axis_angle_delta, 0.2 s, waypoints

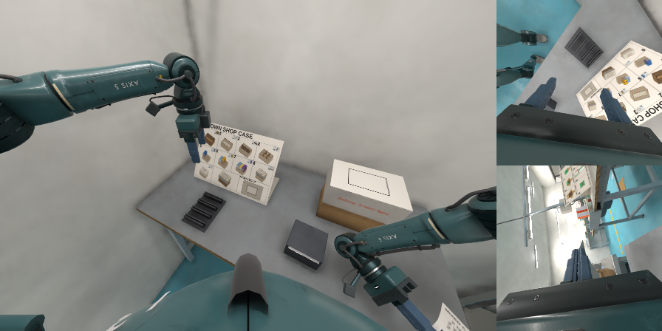R 131 -386 151, -90 -44 0, 0 1 -100, 0. L 515 146 353, 0 1 -100, 100 3 0, 82. Base. Head 0 42. Camera 112 -1 647, 74 0 -67, 0 -100 0

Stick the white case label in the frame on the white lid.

right position: 0.1 0.1 0.0; rotation: -0.86 0.45 0.23 0.1
left position: 0.0 0.1 0.0; rotation: -0.98 -0.20 -0.04 0.2
base: 0.0 -0.2 -0.7
head: 0.2 0.0
